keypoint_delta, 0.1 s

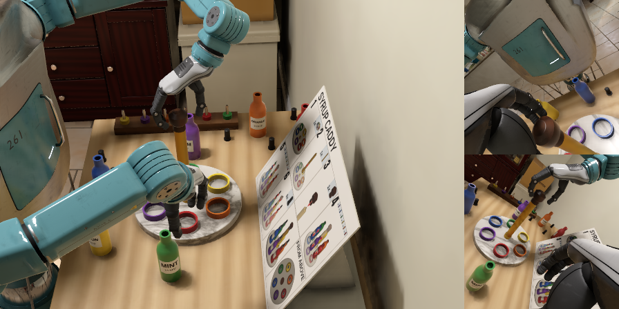R -108 779 773, 0 100 0, 33 0 94, 59, tips 15 10 124, 21 84 125, 4 84 125. L -133 768 1053, 0 100 0, 91 0 41, 62, tips 15 -9 124, 24 -86 125, 7 -86 126. Base. Camera 1026, -2 64 77, 100 4 0

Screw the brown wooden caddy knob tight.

R500500500499500496502500504t500501500i500500500m500500500 L501499501495500515502500484t500500500i500500500m500500500 B500500500
